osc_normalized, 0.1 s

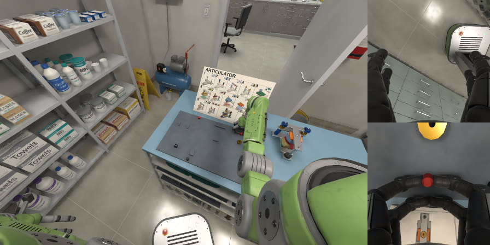R 530 -451 9, 8 -4 -100, 48 88 0, 12, tips 19 -15 130, 18 13 130, -18 7 130, -18 -7 130. L 202 462 86, 0 0 -100, 0 -100 0, 126, tips 18 74 147, 18 -74 147, -18 -74 147, -18 74 147. Base. Head -10 50. Camera 108 -14 696, 63 -11 -77, -17 -98 0

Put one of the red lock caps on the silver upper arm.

[0.000, 0.000, 0.000, 0.000, 0.000, 0.000, 1.00, 0.000, 0.000, 0.000, 0.000, -0.009, -0.004, 0.000, -0.006, -0.002, 0.000, 0.006, -0.002, 0.000, 0.000, 0.000, 0.000, 0.000, 0.000, -1.00, 0.000, 0.000, 0.000, 0.000, 0.000, 0.000, 0.000, 0.000, 0.000, 0.000, 0.000, 0.000, 0.000, 0.000, 0.000, 0.000, 0.000]
